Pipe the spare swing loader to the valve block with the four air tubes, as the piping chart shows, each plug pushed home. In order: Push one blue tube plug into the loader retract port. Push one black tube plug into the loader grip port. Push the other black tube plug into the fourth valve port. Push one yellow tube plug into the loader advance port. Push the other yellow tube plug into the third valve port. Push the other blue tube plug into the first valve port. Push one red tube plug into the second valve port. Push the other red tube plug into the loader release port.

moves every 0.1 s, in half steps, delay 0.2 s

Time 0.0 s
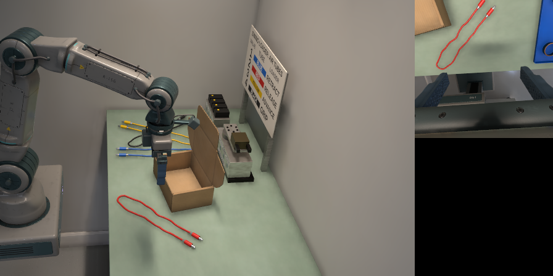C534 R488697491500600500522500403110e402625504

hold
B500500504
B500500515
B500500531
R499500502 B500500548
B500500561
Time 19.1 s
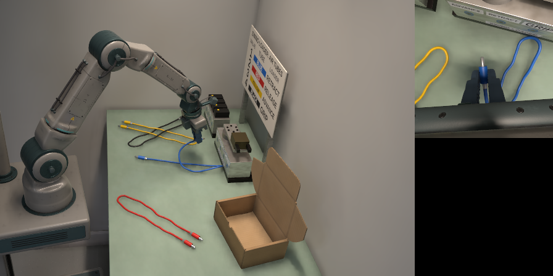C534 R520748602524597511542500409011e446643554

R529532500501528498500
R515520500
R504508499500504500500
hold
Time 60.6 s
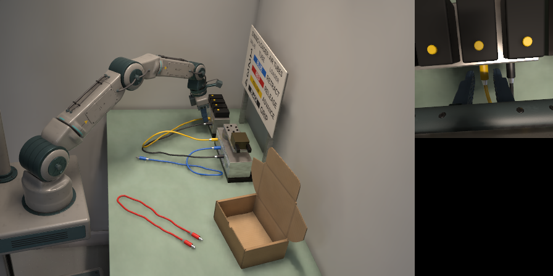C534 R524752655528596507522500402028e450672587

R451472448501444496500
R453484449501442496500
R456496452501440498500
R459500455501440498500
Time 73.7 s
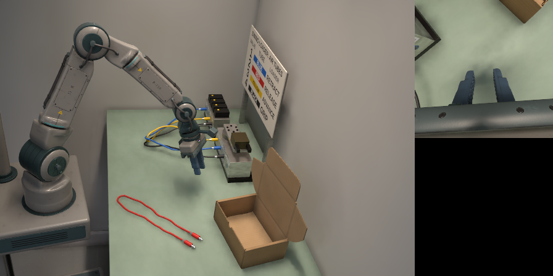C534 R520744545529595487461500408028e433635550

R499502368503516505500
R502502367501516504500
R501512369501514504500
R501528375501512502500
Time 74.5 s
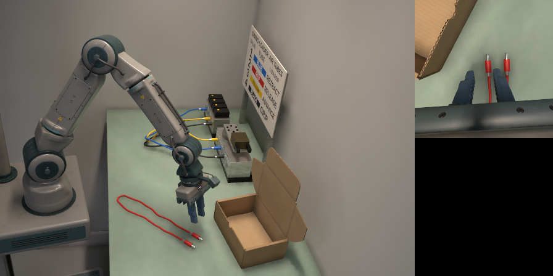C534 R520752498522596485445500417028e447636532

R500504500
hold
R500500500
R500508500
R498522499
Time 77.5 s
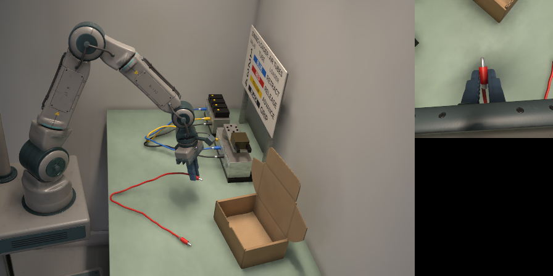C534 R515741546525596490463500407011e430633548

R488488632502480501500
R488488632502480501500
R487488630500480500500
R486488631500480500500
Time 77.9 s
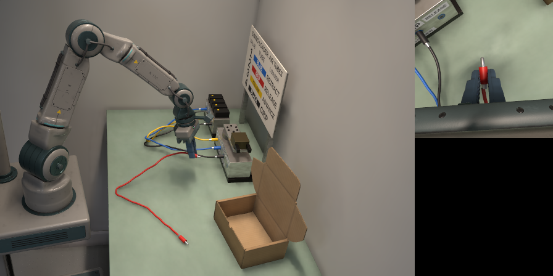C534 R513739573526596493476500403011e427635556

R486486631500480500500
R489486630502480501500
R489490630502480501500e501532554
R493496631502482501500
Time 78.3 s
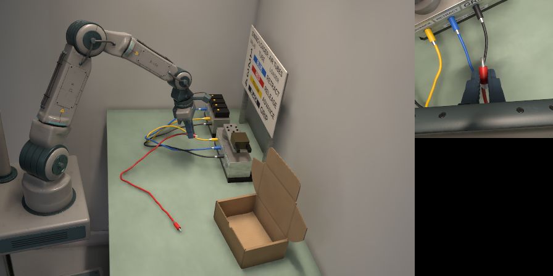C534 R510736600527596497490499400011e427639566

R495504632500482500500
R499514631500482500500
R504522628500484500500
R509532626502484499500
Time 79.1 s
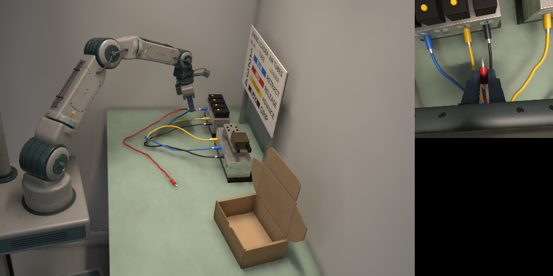C534 R511742653526596503514499401011e437668592

R526552526502496499500
R515526506
hold
hold
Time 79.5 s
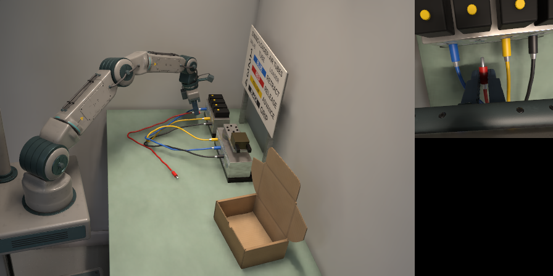C534 R516755663526596505519500402011e443681596

R501500498
hold
hold
R508498502501500498500
R515498505501498496500
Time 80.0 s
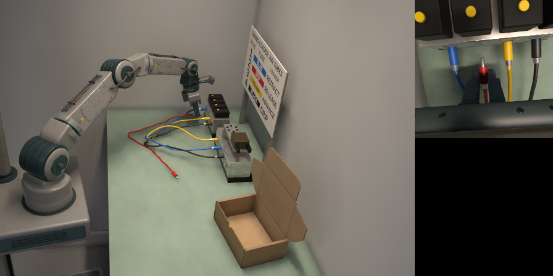C534 R516756663526596505519500402011e443681596

R521500506
R522500504
R520500504
R518500503
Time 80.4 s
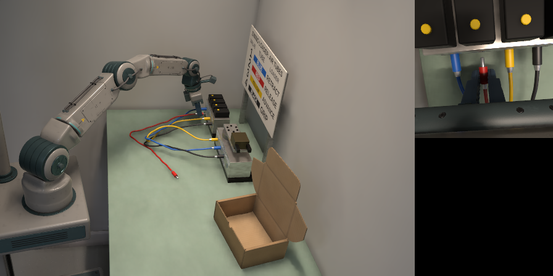C534 R520755664528596506520500402011e446685597

R518500503
R520502502
R522502502
R520502504
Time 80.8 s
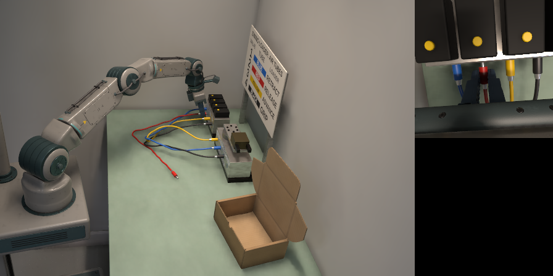C534 R523755665527596505520500402011e449689596

R522502504
R524502503501500496500
R520502502
R516502501
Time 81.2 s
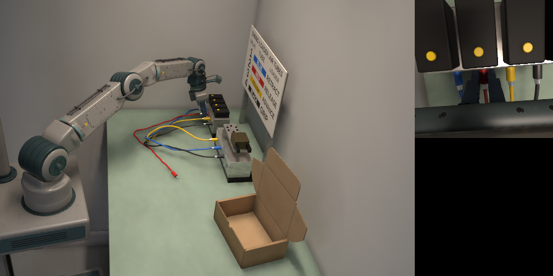C534 R524755665527596505520500402011e452693596

R506502500
R497502497
R495502496
R495502496
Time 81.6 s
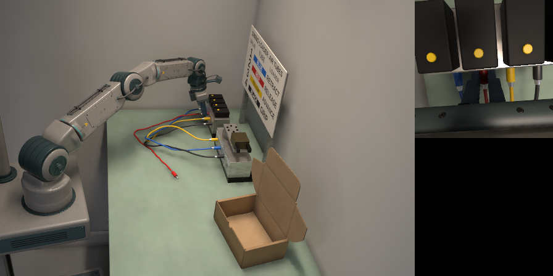C534 R524755665528596506520500402011e450690596

R495502496
hold
R495502496498500501517
hold
hold
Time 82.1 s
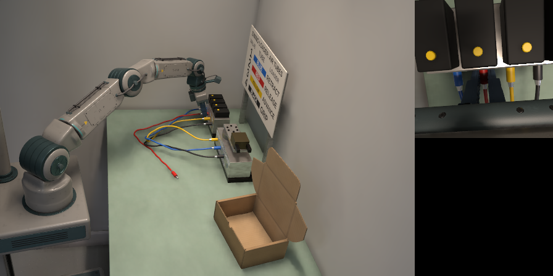C534 R524755665529596506520500402011e449689596

hold
R498494499
R496470493502502501500
R489442480502504499500
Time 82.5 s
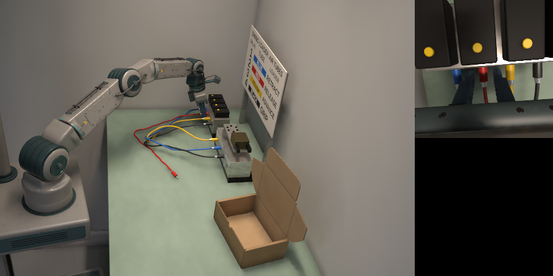C534 R523756665528596505520500402028e449689596

R480436442502516499500
R470448404500528500500
R467470378499538502500
R468488370499544502500e438410463
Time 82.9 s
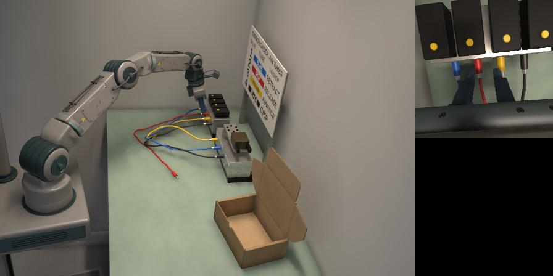C534 R520746658529596505513501401028e441671592

R468502368499548502500
R468504368498552501500
R469502366498556501500
R468502368499558502500
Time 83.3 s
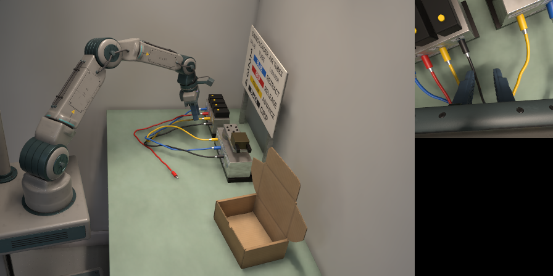C534 R513743632528596496482501402028e430655584

R468502368499556502500
R468502368499556502500
R468504368499552502500
R468506370499550502500
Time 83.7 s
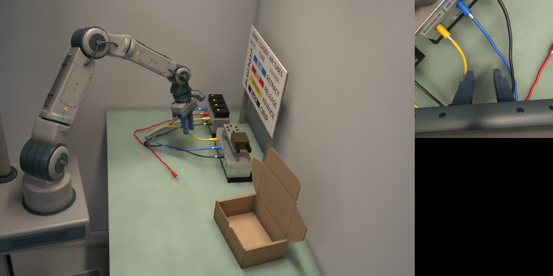C534 R507744604523596486446501416028e423646577

R468522374498544501500
R473538388498538499500
R480548425498526499500
R492546464500514500500
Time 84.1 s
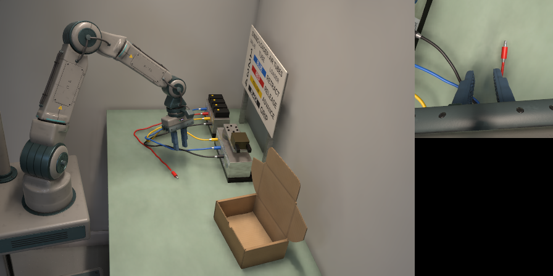C534 R500747578516596479421500439028e421641571

R498530491
hold
R500500500500500500500
hold
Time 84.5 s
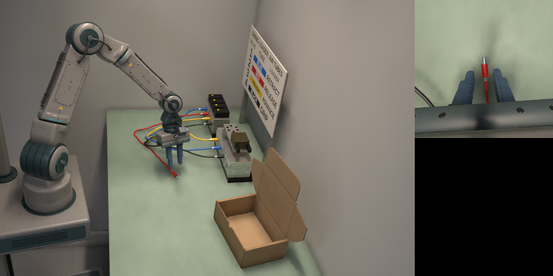C534 R498755571515596477416500446028e423642572

R500502500
R499514502
R497528503
R498544501
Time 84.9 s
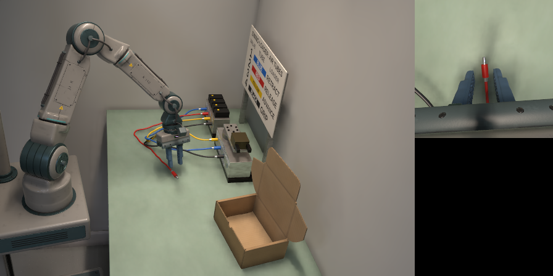C534 R498755571515596477416500446028e423643573

R498550499
R498544499
R499530502
R500514500
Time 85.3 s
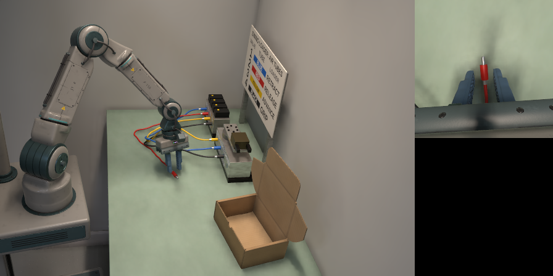C534 R498764572514596477416500446028e427647577

R501504498500500500472
hold
hold
hold
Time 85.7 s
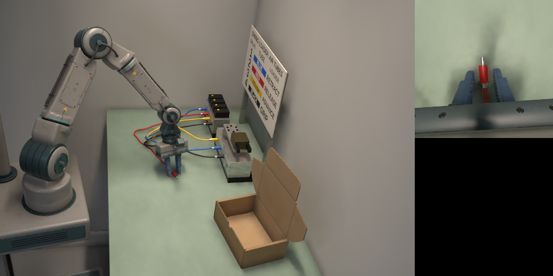C534 R497766572514596477416500446012e428648577

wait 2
R480480498
R458456494500498500500
R440424493500488500500
R436404492500476500500
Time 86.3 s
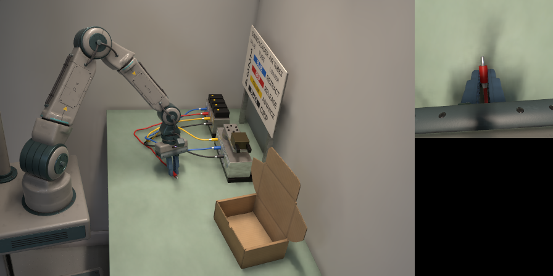C534 R495764572514596477416500446012e423644575

R450388492499468502500
R469380491499464502500
R500378494498460501500
R526380495498456501500
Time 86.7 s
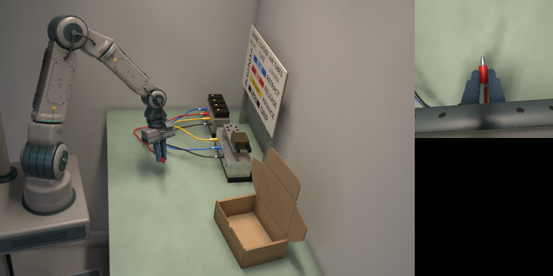C534 R484744570518596481426500432012e409630554

R561398499498454499500
R591422502500452500500
R613462506498450499500
R622498509498450499500e557530577
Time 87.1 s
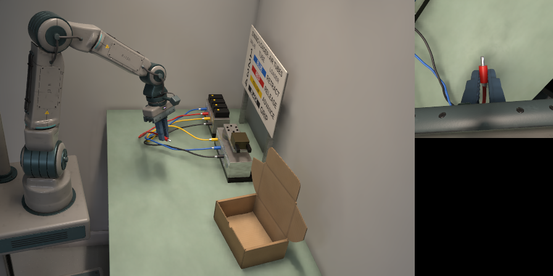C534 R491722569523596487451500413012e410626540

R618536510500450500500e575538576
R608562509501452498500
R589588510501454498500
R570604510501458498500
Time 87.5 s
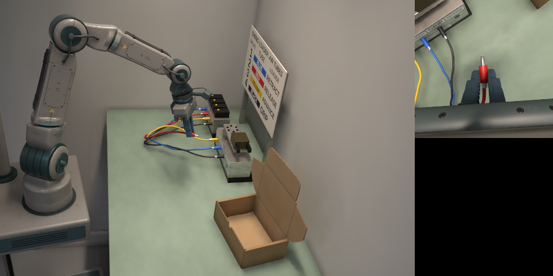C534 R515723571525597495484499401012e424633554

R559614513502464501500
R553612511502468501500
R541590508501478498500
R526560505501488498500
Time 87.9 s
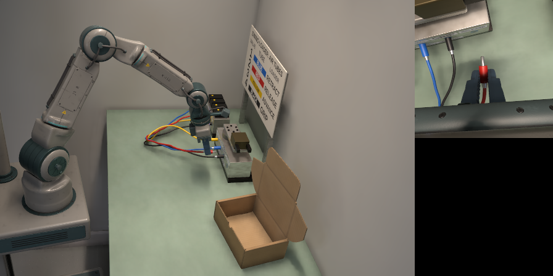C534 R529744573526597503512500401012e443643559

R511528505
hold
hold
hold
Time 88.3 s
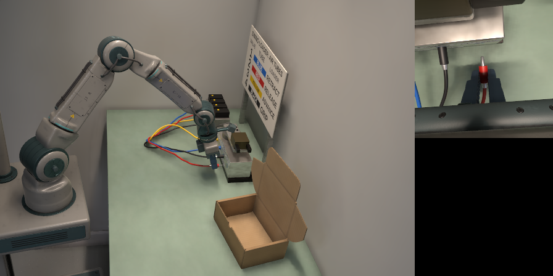C534 R534755575526596505520500402012e449647560

hold
hold
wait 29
R508502502500498500500
R513504504
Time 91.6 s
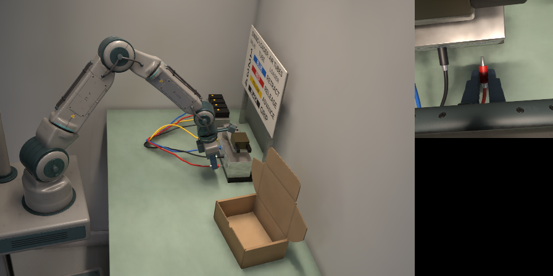C534 R534755575526596505519500402012e448647560

R519504506501498498500
R521500506
R520500504
R518500503
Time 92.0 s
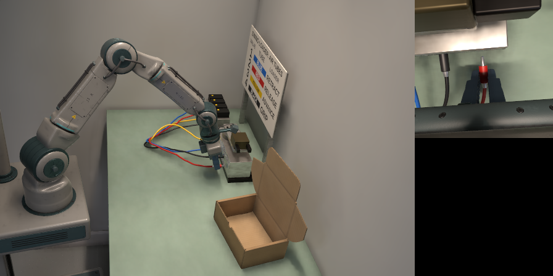C534 R537756576527596505520500402012e451649561

R518500503
R522500504
R522500504
R520502504
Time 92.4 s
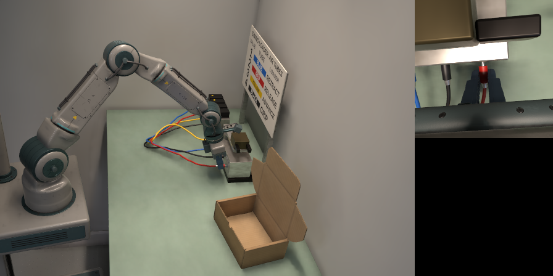C534 R540755576526596505520500402012e453651561

R524502505
R524502505
hold
hold
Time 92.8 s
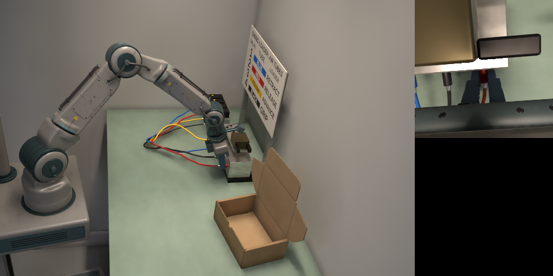C534 R542755577525597505520500402012e454652562

R506502502
R496502499
R494502498
hold
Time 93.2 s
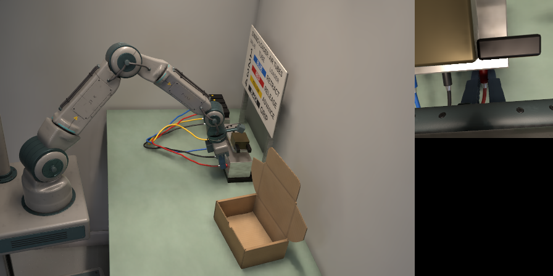C534 R542755577526596505520500402012e453651561

hold
R494502498499500502516
hold
R498500499
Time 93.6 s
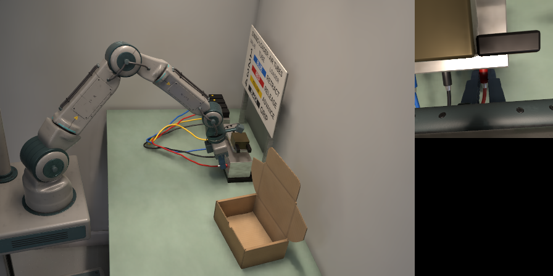C534 R541756576527596506521500402026e453651561

hold
R500494500
R497472497
R494444492501498498500e473476492
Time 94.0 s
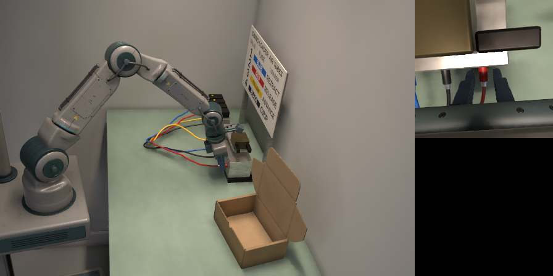C534 R541755576526596505521500402028e453651561

R494422471501496498500
R496416449500494500500
R507430421499492502500
R518452403499490502516
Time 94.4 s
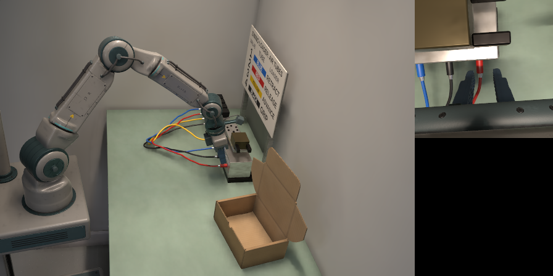C534 R540742571527596506523500403028e447644556

R527470393499490502500
R530478390500490500500
R530482390500488500500
R532488393500488500500
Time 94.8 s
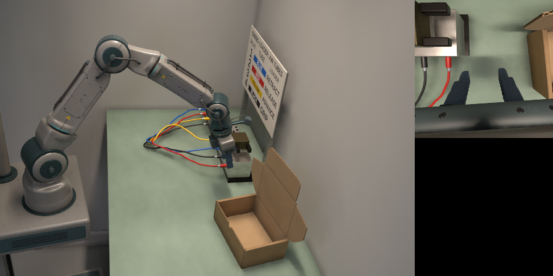C534 R545734550526596508530500405044e449641544

R534510398499490502500
R535532410499492502500
R529544444
R516542480e528522498
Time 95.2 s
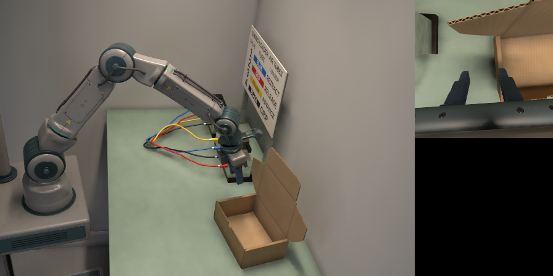C534 R551735529524596510537500407044e457643535

R506526500e514512508
hold
hold
R501500498500498500500
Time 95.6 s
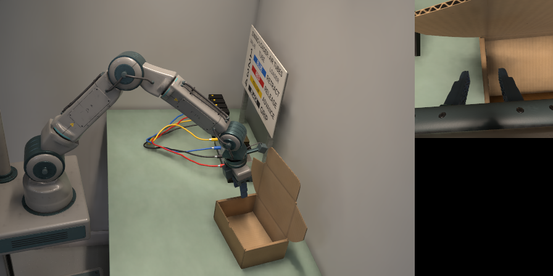C534 R554741527524596510538500407044e461646534

R500500500
hold
R500502500
R499516502500502500500
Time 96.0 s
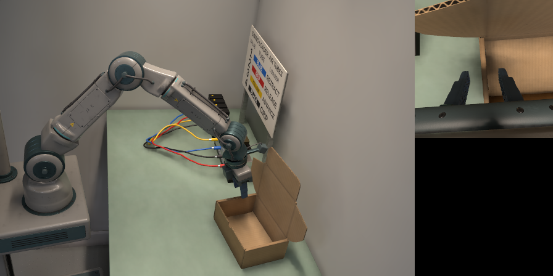C534 R554741527524596510538500408044e461646534

R502536501
R502556501500502500500
R502564501
R500554500498502499500
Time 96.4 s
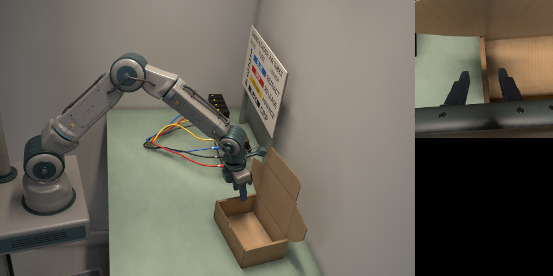C534 R554747527524596510538500407044e464649534

R500536500499502498460
R498518499501502498460
R499506498500500500460
R501500498500500500489
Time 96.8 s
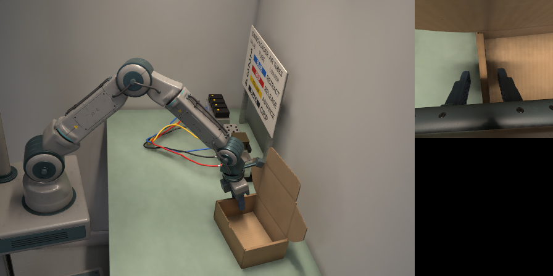C534 R554756527525596509536500407011e467651535

hold
R500500500
hold
hold
hold
